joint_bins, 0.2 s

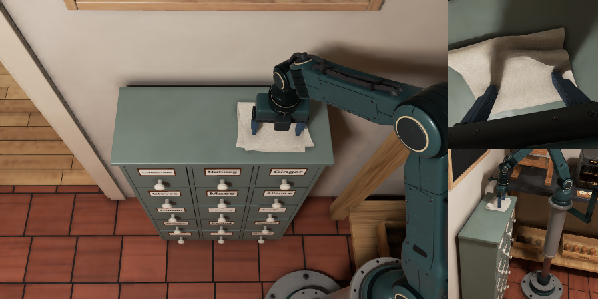R joints 14 28 107 0 46 32, 425 -108 954, 0 0 -100, -73 -69 0, 92. Camera 206 302 1792, 29 -31 -91, -71 -70 1

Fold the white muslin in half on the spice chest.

129 129 125 128 129 127 213
